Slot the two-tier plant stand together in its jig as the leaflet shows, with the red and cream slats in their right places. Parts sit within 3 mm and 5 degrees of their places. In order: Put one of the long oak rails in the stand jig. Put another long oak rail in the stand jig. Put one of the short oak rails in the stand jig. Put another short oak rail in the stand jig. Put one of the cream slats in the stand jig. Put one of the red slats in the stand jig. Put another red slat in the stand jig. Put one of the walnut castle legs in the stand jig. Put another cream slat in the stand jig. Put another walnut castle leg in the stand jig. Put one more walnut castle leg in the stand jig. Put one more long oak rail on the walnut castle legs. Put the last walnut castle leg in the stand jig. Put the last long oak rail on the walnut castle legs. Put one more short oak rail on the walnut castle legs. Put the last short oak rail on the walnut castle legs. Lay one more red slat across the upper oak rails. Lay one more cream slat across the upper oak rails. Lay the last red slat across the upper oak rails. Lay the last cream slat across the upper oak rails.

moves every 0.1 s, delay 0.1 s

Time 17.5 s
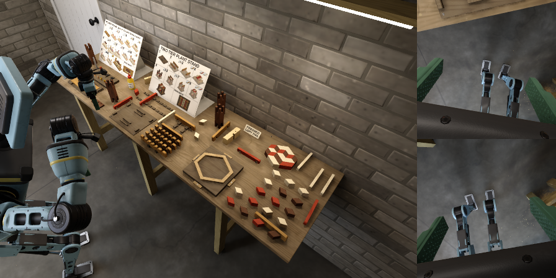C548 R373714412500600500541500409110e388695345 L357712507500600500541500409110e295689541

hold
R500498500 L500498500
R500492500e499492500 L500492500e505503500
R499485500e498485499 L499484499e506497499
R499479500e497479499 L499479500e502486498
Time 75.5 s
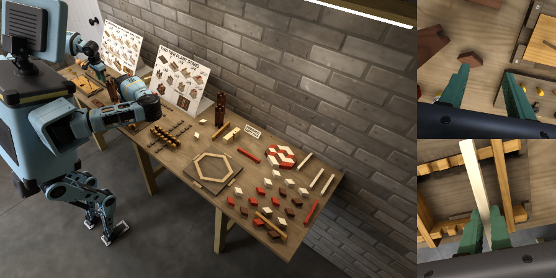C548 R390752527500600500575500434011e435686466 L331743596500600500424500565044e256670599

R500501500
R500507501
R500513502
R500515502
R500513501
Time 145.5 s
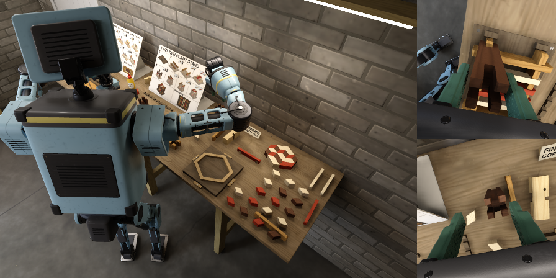C548 R513720524514598516575500434060e529679443 L363739539499600500566501575046e292676513

L488461500500498501500
R499500500500500500500 L471470503501496502500
R499500500 L454484507501495502500
L444493510500494503500e465496481
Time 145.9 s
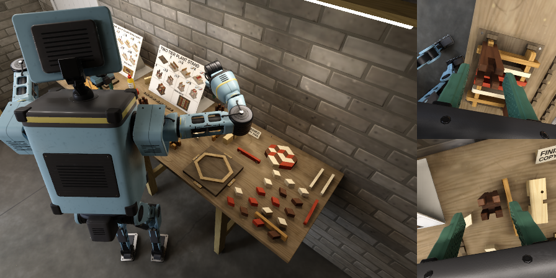C548 R513721522517597520575500434060e530680439 L357725540498600501563501578046e287669510

L442495512500494503500e467496480
L443494511501494503500e467498478
L443496509501494503500e469502478
L444494509501494503500e473500478
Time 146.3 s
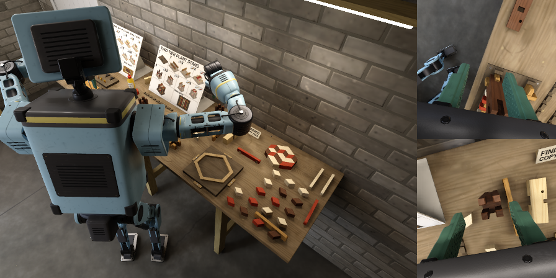C548 R513721522517597519575500434060e530680439 L333722545494600501556503583046e272668501

L445498508501494504500e476501479
L446499508501494503500e479501480
L446501508501494503500
L445498510501494503500
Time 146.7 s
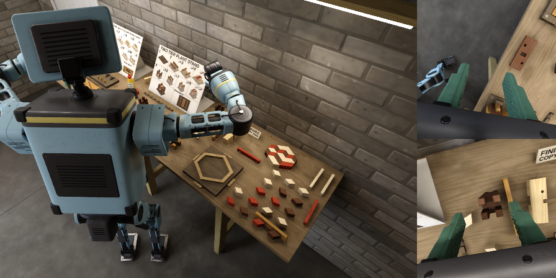C548 R513721522517597520575500434060e530680439 L309721548490599502548503588046e261669492

L445499510501494503500
L445498509502494503500
L445498507502494504500
L445500507502494504500
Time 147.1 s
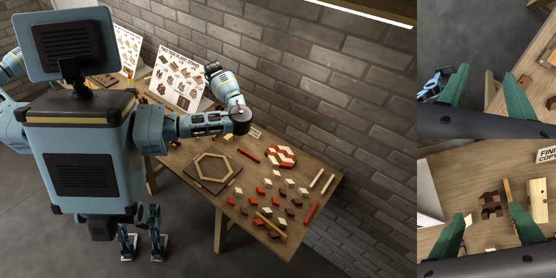C548 R513721522517597520575500434060e530679439 L285720552486599503540503592046e255671484

L445502508501494503500
L444502508501494503500e494499490
L446500507502494503500
L446499508503494503500
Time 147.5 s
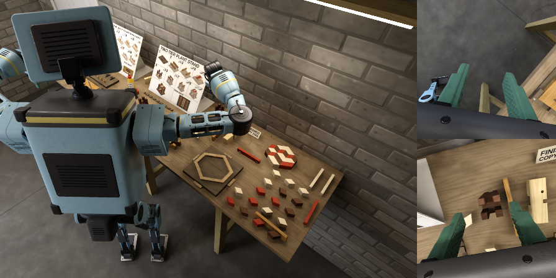C548 R513721522517597520575500434060e530680439 L261720555481598503531503595046e251672480

L445499508502494503500
L447500508502494503500
L451500508502495503500
L458500507502496503500
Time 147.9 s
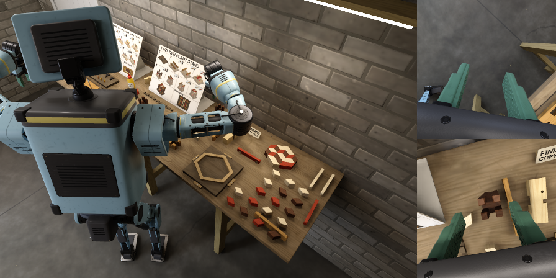C548 R513721522517597520575500434060e530680439 L238720558477597504522502597046e251672480

L468501506502496502500
L482501505
hold
L500499501500500501500
